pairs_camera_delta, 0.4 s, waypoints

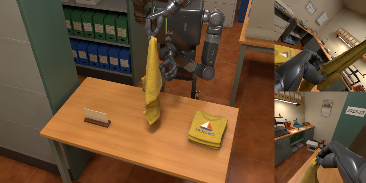R 66 -252 1353, -19 96 21, -98 -19 2, 0, tips 16 42 125, 23 54 127, 3 48 126, -12 47 121, -28 49 109. L 134 -97 1565, -65 57 -50, -75 -39 53, 38, tips 15 -20 124, 21 -73 125, 4 -74 125, -13 -75 121, -28 -77 109. Base. Camera 1260, -5 -77 -64

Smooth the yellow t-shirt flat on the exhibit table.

R: position x=+1 y=+1 z=-1 rotation rx=+0.0 ry=+0.0 rz=+0.1 thumb thumb_x=+6 thumb_y=+44 thumb_z=-29 index index_x=-4 index_y=-28 index_z=-14 middle middle_x=+2 middle_y=-14 middle_z=-8 ring ring_x=+0 ring_y=+0 ring_z=+0 little little_x=+0 little_y=+0 little_z=+0 | L: position x=-14 y=+26 z=-31 rotation rx=+0.1 ry=-0.4 rz=-0.4 grip=+2 thumb thumb_x=+0 thumb_y=+1 thumb_z=+0 index index_x=+0 index_y=-1 index_z=+0 middle middle_x=+0 middle_y=-1 middle_z=+0 ring ring_x=+0 ring_y=+0 ring_z=+0 little little_x=+0 little_y=+0 little_z=+0
